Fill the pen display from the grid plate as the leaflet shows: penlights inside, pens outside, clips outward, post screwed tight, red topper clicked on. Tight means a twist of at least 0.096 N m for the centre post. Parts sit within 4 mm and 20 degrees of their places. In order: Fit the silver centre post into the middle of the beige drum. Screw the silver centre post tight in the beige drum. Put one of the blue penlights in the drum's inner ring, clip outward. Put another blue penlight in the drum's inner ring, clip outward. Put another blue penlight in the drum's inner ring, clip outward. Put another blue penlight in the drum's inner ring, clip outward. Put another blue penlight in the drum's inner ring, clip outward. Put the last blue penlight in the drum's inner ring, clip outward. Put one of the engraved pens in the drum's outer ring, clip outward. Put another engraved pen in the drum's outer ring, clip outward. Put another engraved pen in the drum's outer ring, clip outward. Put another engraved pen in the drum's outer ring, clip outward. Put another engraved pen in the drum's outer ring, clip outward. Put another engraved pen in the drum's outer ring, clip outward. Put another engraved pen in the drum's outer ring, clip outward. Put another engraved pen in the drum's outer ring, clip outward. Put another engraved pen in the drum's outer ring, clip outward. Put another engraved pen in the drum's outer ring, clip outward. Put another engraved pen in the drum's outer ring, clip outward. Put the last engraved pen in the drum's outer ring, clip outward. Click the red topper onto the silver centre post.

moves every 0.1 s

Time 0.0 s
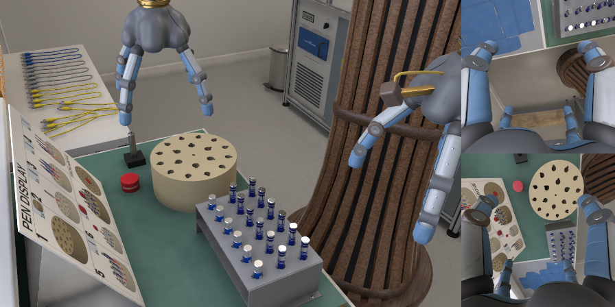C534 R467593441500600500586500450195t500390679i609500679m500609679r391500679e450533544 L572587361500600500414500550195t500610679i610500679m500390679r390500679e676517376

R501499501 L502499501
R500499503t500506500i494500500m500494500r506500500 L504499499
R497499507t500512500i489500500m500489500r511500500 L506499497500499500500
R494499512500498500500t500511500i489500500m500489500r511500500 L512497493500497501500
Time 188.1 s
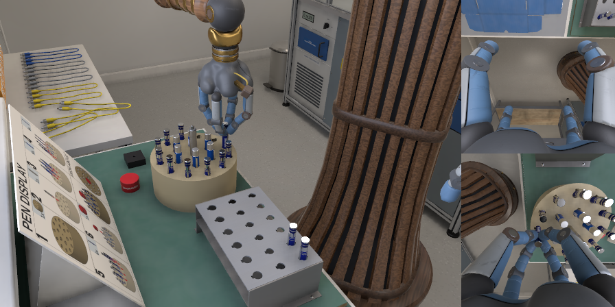C534 R499631472500600500406500533009t500486678i514500677m500515678r485500678e453561566 L599585345500600500405500532195t500610679i610500679m500390679r390500679e698518381

R501516500
R501511501
R501508501t500504498i495500498m500494497r505500498
R501504501
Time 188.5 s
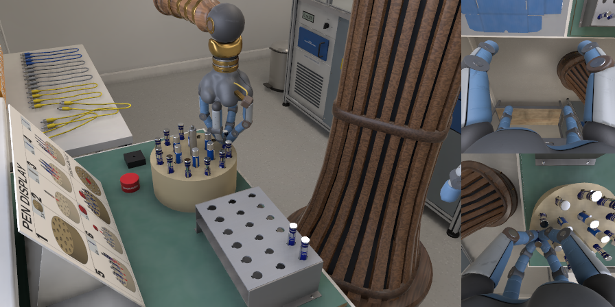C534 R499636472500600500406500533009t500486678i514500678m500515678r485500678e454564566 L599585345500600500405500532195t500610679i610500679m500390679r390500679e698518381

Rr506500497
Ri495500497
hold
Rt500503498i496500497m500495497r504500497
R501500500t500501499i499500499m500498499r501500499
Rt500499500i501500500m500501500r499500500
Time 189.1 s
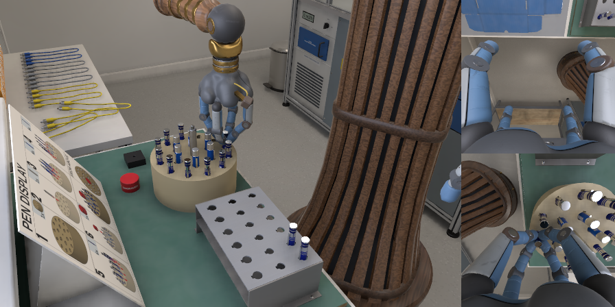C534 R499637472500600500406500533010t500486678i514500677m500515678r485500678e454565566 L599585345500600500405500532195t500610679i610500679m500390679r390500679e698518381

Rt500499500m500501500r499500500
R500498501t500498500i502500500m500502500r498500500
R500497501t500497500i503500500m500503500r497500500
R501495501t500496500i504500500m500504500r496500500
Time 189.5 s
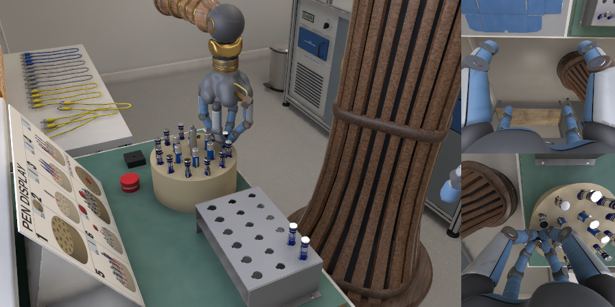C534 R499636472500600500406500533014t500483678i516500678m500517678r483500678e454565566 L599585345500600500405500532195t500610679i610500679m500390679r390500679e698518381

R501486501t500496500
R501476499i503500501r497500501e496485494
R504466493m500502501e494479484
R508460483t500499501i502500501e493478470
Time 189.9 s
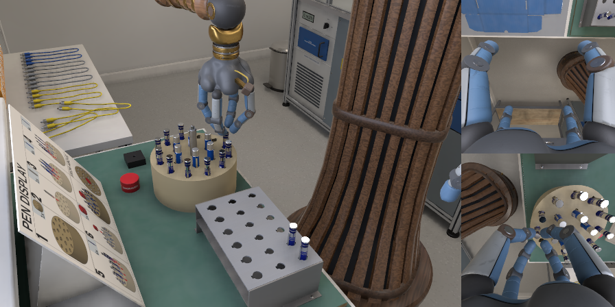C534 R499626471500600500406500533021t500480678i520500678m500520678r479500678e452559564 L599585345500600500405500532195t500610679i610500679m500390679r390500679e698518381

R516466466e493483450
R522477451e496490433
R525488443e501494426
R525494441e507495426
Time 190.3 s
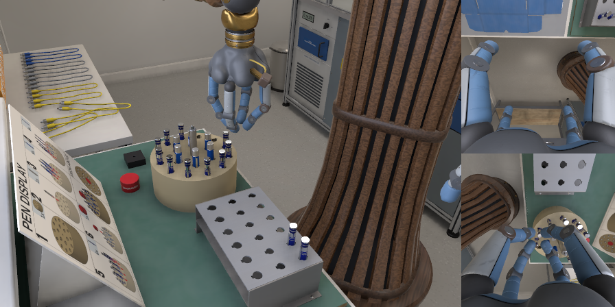C534 R507616451500600500406500533023t500479679i521500679m500521679r479500679e450553538 L599585345500600500405500532195t500610679i610500679m500390679r390500679e698518381

R525497442e512498430
R525499443e516501435
R525500443e519500439
R525500442e523498440
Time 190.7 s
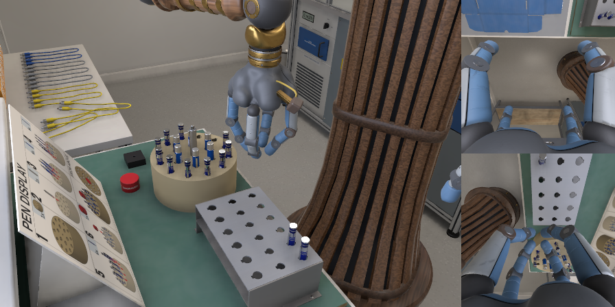C534 R518615425500600501406500533023t500479679i521500679m500521679r479500679e457551508 L599585345500600500405500532195t500610679i610500679m500390679r390500679e698518381

R525502442e526499443
R524506443e529504447
R522513449e529507454
R518521457e527509462
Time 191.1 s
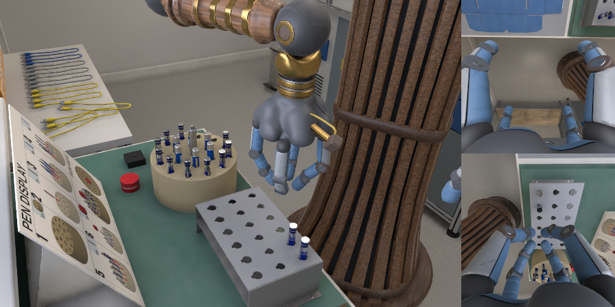C534 R528618399500600502406500533023t500479679i521500679m500521679r479500679e469552484 L599585345500600500405500532195t500610679i610500679m500390679r390500679e698518381

R511526473
R504527490
R499525499
R499522502
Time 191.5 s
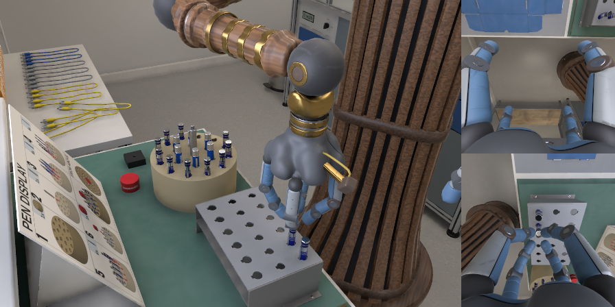C534 R532629391500600501406500533023t500479679i521500679m500521679r479500679e474558478 L599585345500600500405500532195t500610679i610500679m500390679r390500679e698518381

R499520502
R500518501e502508500
R499513501
R499508501
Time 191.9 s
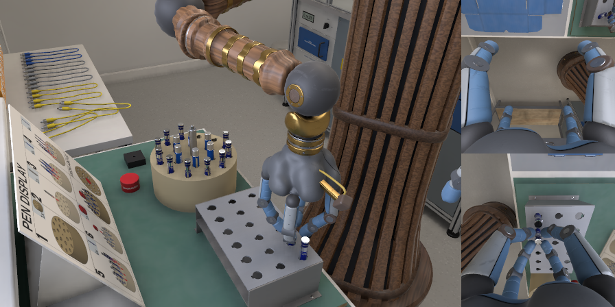C534 R531637391500600500406500533023t500479679i521500679m500521679r479500679e475561479 L599585345500600500405500532195t500610679i610500679m500390679r390500679e698518381

hold
R500500502
hold
hold
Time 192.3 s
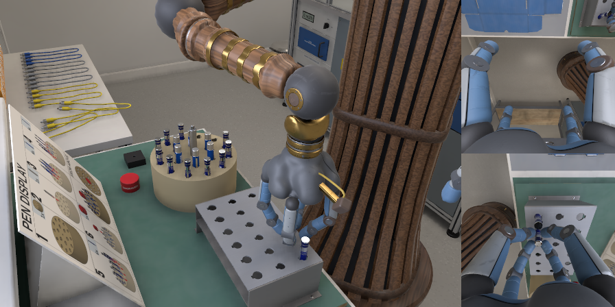C534 R531639391500600500406500533023t500479679i521500679m500521679r479500679e475562479 L599585345500600500405500532195t500610679i610500679m500390679r390500679e698518381

hold
hold
hold
R499499502
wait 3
Rt500506500i496500500m500495500r505500500
hold
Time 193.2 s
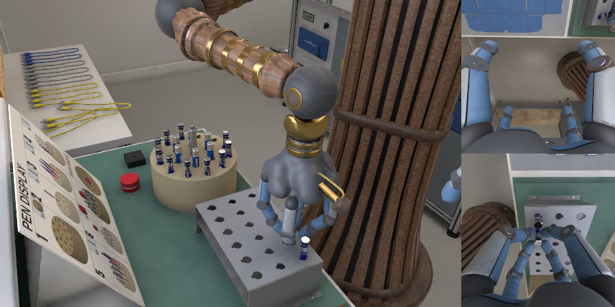C534 R531638391500600500406500533021t500480679i521500679m500521679r479500679e474562479 L599585345500600500405500532195t500610679i610500679m500390679r390500679e698518381

Rt500506500i495500500m500494500r505500500
Rt500504500i495500500m500495500r505500500
Rt500502499i498500499m500497499r502500499
Rt500505497i495500497m500493496r506500497
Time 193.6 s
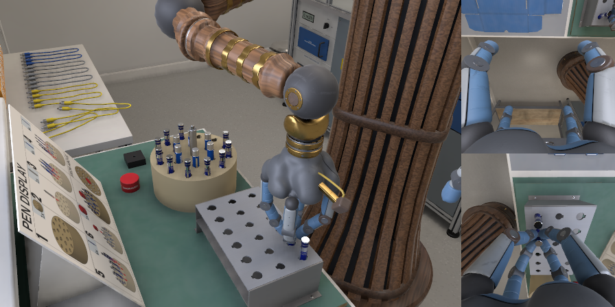C534 R531638391500600500406500533011t500485680i516500679m500516680r485500679e474562479 L599585345500600500405500532195t500610679i610500679m500390679r390500679e698518381

Rt500508495i491500494m500489493r510500494
Rt500508495i490500494m500488493r510500494
R499493501
R499481501
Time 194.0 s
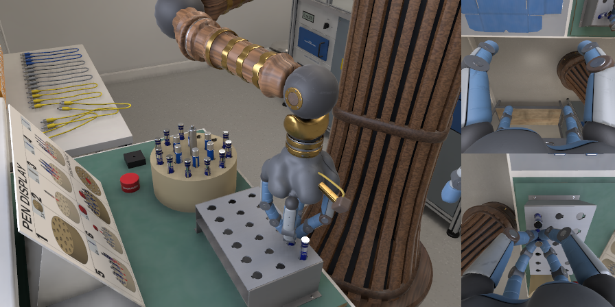C534 R531638391500600500406500533008t500486678i515500677m500514678r486500678e474562479 L599585345500600500405500532195t500610679i610500679m500390679r390500679e698518381

R500466502
R500453502e499474495
R499443503500498500500e498468496
R498437506500494500500e497467499
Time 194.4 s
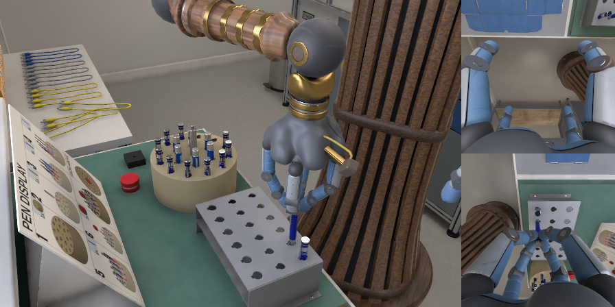C534 R531618392500600499405500532008t500486678i515500677m500514678r486500678e473551479 L599585345500600500405500532195t500610679i610500679m500390679r390500679e698518381

R493442515501484500500e494471505
R487453528501468500500e486478518 Le495502498
R483467536501458500500e481487526
R481479539501454500500e481494530
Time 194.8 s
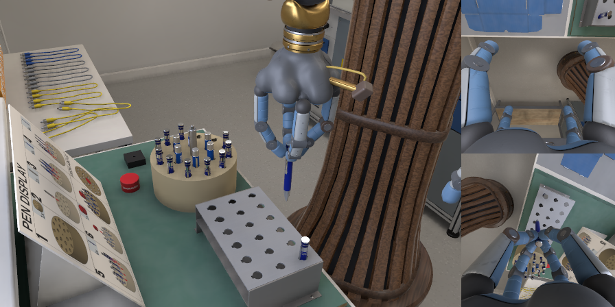C534 R527597402499600499401499490008t500486678i515500677m500514678r486500678e467541487 L599585345500600500405500532195t500610679i610500679m500390679r390500679e698518381

R482486539501453500500e481498532
R482491540501453500500e483502532
R482493540501454500500e484504533
R482495540502455500500e485505534
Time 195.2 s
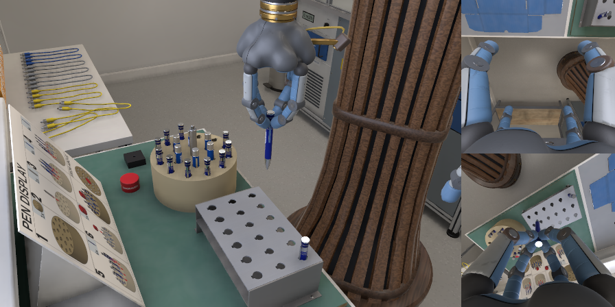C534 R519592419500600499432499427008t500486678i515500677m500514678r486500678e458540503 L599585345500600500405500532195t500610679i610500679m500390679r390500679e698518381

R482497539502455500500e486507535
R483498539501455500500e488508535
R483500539501455500500e490510535
R483500539501456500500e491510537
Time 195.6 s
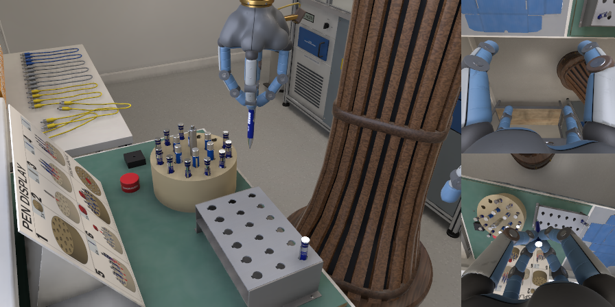C534 R511591436500600499494499400008t500486678i515500677m500514678r486500678e453543520 L599585345500600500405500532195t500610679i610500679m500390679r390500679e698518381

R483501538501457500500
R484502537501458500500
R484503536501459501500
R484503535501460501500e497493538
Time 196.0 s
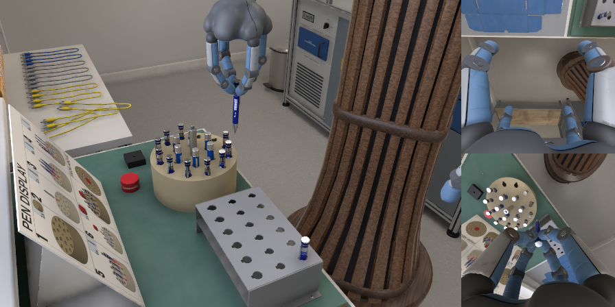C534 R504592452500600499557499418008t500486678i515499677m500514678r486500678e450549538 L599585345500600500405500532195t500610679i610500679m500390679r390500679e698518381

R486505534501461500500e498487540
R486505534501461500500e500502539
R486508533501461500500i492501496m500488493e502513537
R486511531500462500500e505516535
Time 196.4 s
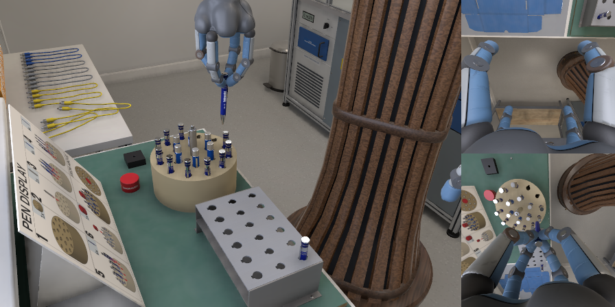C534 R497595467500600500594500465008t500486678i515500677m500514678r486500678e450549557 L599585345500600500405500532195t500610679i610500679m500390679r390500679e698518381

R487515530500464500500e506503538
R488524530500468501500e507482542
R489531527500474501500e508485538
R494529517500484500500e506502522
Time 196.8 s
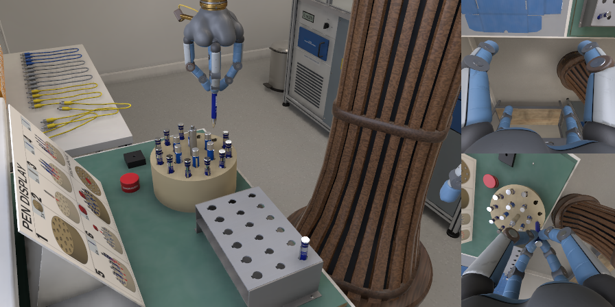C534 R492606480500600500599500513008t500486678i515500678m500514678r486500677e454547576 L599585345500600500405500532195t500610679i610500679m500390679r390500679e698518381

R498522507
R500511501t500508496r508499496
R501502500
hold
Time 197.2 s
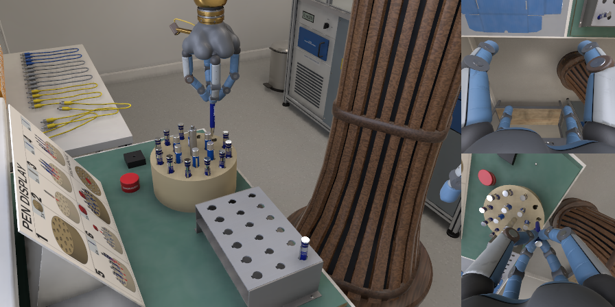C534 R491612481500600500598500518008t500486678i515500678m500514678r486500678e455550579 L599585345500600500405500532195t500610679i610500679m500390679r390500679e698518381

hold
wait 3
R501499500
hold
hold
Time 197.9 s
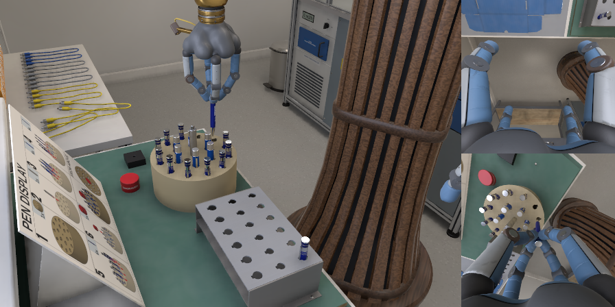C534 R491612481500600500598500518008t500486678i515500678m500514678r486500678e455550579 L599585345500600500405500532195t500610679i610500679m500390679r390500679e698518381

R502500501
R503504502
R503509503
R502513502
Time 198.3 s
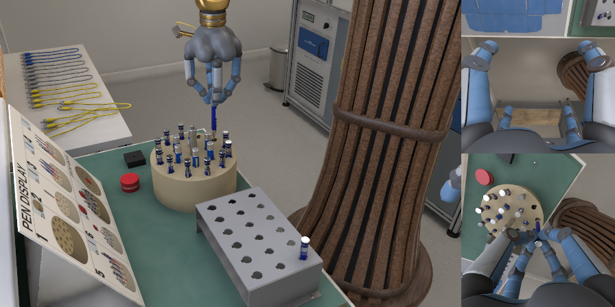C534 R492615482500600500598500518008t500486678i515500678m500514678r486500678e455551579 L599585345500600500405500532195t500610679i610500679m500390679r390500679e698518381

R501517501
R500522499
R500526498
R500527499
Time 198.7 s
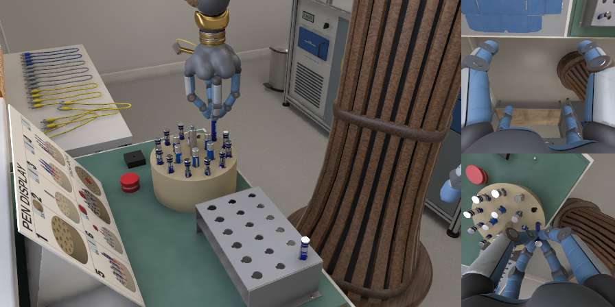C534 R491626481501600500598499518008t500486678i515500678m500514678r486500678e456557579 L599585345500600500405500532195t500610679i610500679m500390679r390500679e698518381

R500526500
R501521500
R501516500
R501511501
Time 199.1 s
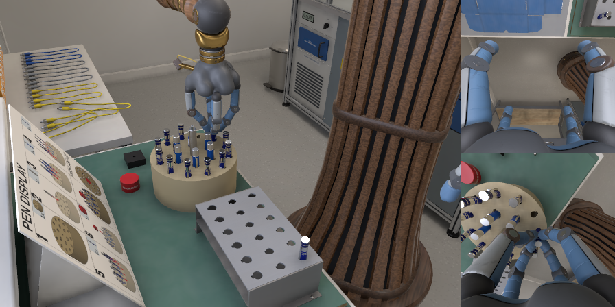C534 R491635481500600500598500518008t500486678i515500677m500514678r486500678e457563579 L599585345500600500405500532195t500610679i610500679m500390679r390500679e698518381

R501508501
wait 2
R501499501
hold
Rt500506497i494501497m500491495r506500497
